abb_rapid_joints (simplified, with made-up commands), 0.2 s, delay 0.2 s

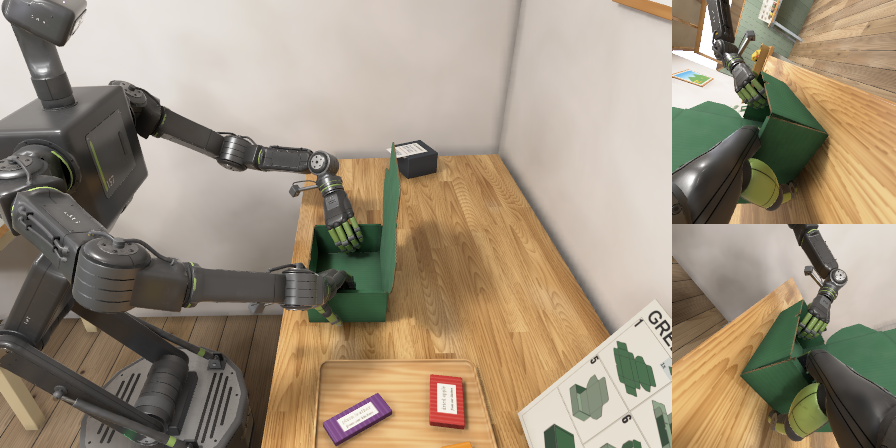R joints 84 44 -112 72 -31 35 73, 583 -191 832, 38 12 -92, -1 99 13, 41, tips 15 19 124, 21 75 125, 4 75 125, -13 75 122, -28 77 109. L joints 49 20 -44 67 80 -58 -83, 606 58 823, 43 -15 -89, 8 99 -13, 26, tips 15 -26 125, 21 -67 125, 4 -67 125, -12 -67 122, -28 -70 109. Torso joints 403. Base. Camera 631 -943 1543, -5 84 -55, 100 3 -5
T_ROB_R: MoveAbsJ [84.5,43.7,-112.0,72.0,-30.8,35.3,73.4], v10, fine, tool0;
T_ROB_R: g_MoveTo 41.1;
T_ROB_R: Set_thumb [15.0,18.8,123.9];
T_ROB_R: Set_index [20.6,74.6,125.3];
T_ROB_R: Set_middle [3.7,75.2,125.0];
T_ROB_R: Set_ring [-12.7,75.2,121.7];
T_ROB_R: Set_little [-27.8,77.2,109.0];
T_ROB_L: MoveAbsJ [49.2,20.3,-44.4,66.7,79.5,-58.4,-82.6], v10, fine, tool0;
T_ROB_L: g_MoveTo 25.6;
T_ROB_L: Set_thumb [14.9,-26.5,124.5];
T_ROB_L: Set_index [20.6,-67.2,125.2];
T_ROB_L: Set_middle [4.2,-66.9,125.4];
T_ROB_L: Set_ring [-12.1,-67.3,121.8];
T_ROB_L: Set_little [-27.5,-69.6,109.3];
Set_torso [403.0];
Set_base [0.0,0.0,0.0];

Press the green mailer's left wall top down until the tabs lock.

T_ROB_R: MoveAbsJ [84.4,43.5,-112.0,71.6,-30.7,35.6,73.3], v10, fine, tool0;
T_ROB_R: g_MoveTo 40.9;
T_ROB_R: Set_thumb [15.2,19.3,124.0];
T_ROB_R: Set_index [20.6,74.7,125.3];
T_ROB_R: Set_middle [3.8,74.5,125.1];
T_ROB_R: Set_ring [-12.7,75.4,121.7];
T_ROB_R: Set_little [-27.8,77.4,108.9];
T_ROB_L: MoveAbsJ [48.6,19.8,-44.5,65.4,79.5,-57.8,-84.1], v40, fine, tool0;
T_ROB_L: g_MoveTo 24.8;
T_ROB_L: Set_thumb [15.0,-28.5,124.0];
T_ROB_L: Set_middle [4.2,-66.8,125.4];
T_ROB_L: Set_ring [-12.1,-66.8,121.8];
T_ROB_L: Set_little [-27.5,-69.0,109.3];
